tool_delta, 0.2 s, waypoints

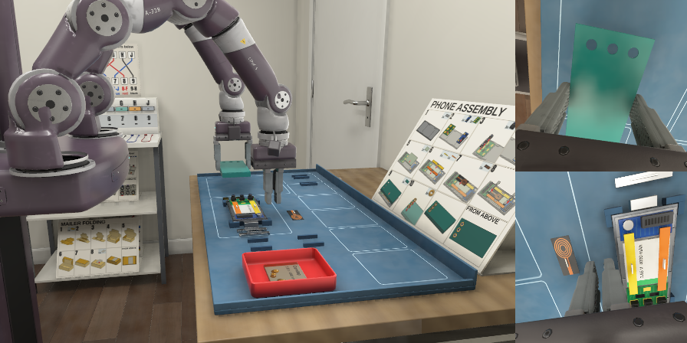R 33 273 921, 0 100 2, -98 0 -18, 10. L -70 247 1160, 0 100 0, 99 0 17, 75. Base. Camera 324, 0 22 97, 100 1 0

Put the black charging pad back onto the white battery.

R503475500500498500500 L500500500500500500490 B500500500
